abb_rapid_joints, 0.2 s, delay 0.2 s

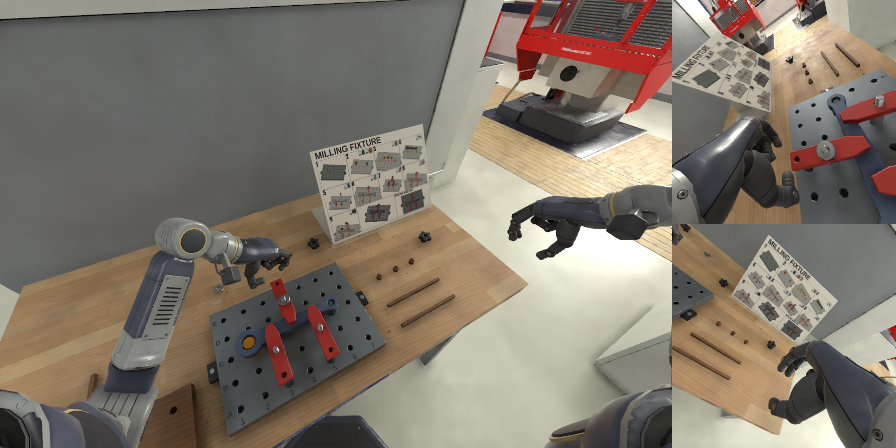R joints 76 61 -43 98 75 -101 -21, 434 -398 1093, 0 0 -100, 90 44 0, 41, tips 15 19 124, 24 74 125, 7 75 126, -10 40 66, -21 39 60. L joints 53 34 -57 107 55 -91 -22, 443 155 954, -7 -6 -100, -67 74 0, 24, tips 16 -20 106, 16 -74 108, 6 -43 74, -10 -40 65, -21 -39 59. Torso joints 618. Base. Head 0 46. Camera 114 -1 1481, 70 0 -72, 0 -100 0
T_ROB_R: MoveAbsJ [75.8,61.3,-42.9,98.0,75.3,-101.0,-21.3], vmax, fine, tool0;
T_ROB_R: g_MoveTo 40.5;
T_ROB_R: Set_thumb [15.4,18.9,124.5];
T_ROB_R: Set_index [24.2,74.0,125.1];
T_ROB_R: Set_middle [6.7,74.8,125.8];
T_ROB_R: Set_ring [-9.7,40.1,65.9];
T_ROB_R: Set_little [-21.0,38.6,59.9];
T_ROB_L: MoveAbsJ [53.5,34.4,-56.7,107.0,55.5,-91.1,-21.7], vmax, fine, tool0;
T_ROB_L: g_MoveTo 23.9;
T_ROB_L: Set_thumb [16.2,-19.6,106.3];
T_ROB_L: Set_index [16.4,-73.9,107.6];
T_ROB_L: Set_middle [6.3,-43.2,73.7];
T_ROB_L: Set_ring [-10.2,-40.2,64.6];
T_ROB_L: Set_little [-21.3,-39.0,58.7];
Set_torso [618.2];
Set_base [0.0,0.0,0.0];
Set_head [-0.1,45.7];

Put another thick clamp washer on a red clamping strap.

T_ROB_R: MoveAbsJ [75.9,61.2,-42.9,98.0,75.3,-101.0,-21.3], vmax, fine, tool0;
T_ROB_R: g_MoveTo 40.8;
T_ROB_R: Set_thumb [15.5,19.0,124.5];
T_ROB_R: Set_index [24.2,74.1,125.0];
T_ROB_R: Set_middle [6.7,74.9,125.8];
T_ROB_R: Set_ring [-9.8,40.2,65.5];
T_ROB_R: Set_little [-20.7,38.5,59.8];
T_ROB_L: MoveAbsJ [49.3,43.0,-53.4,87.4,60.0,-82.7,-33.1], vmax, fine, tool0;
T_ROB_L: g_MoveTo 23.7;
T_ROB_L: Set_thumb [16.2,-19.4,106.6];
T_ROB_L: Set_index [16.4,-73.5,107.5];
T_ROB_L: Set_middle [6.3,-43.3,74.2];
T_ROB_L: Set_ring [-10.2,-40.2,65.3];
T_ROB_L: Set_little [-21.3,-39.0,59.6];
Set_base [0.1,0.1,0.0];
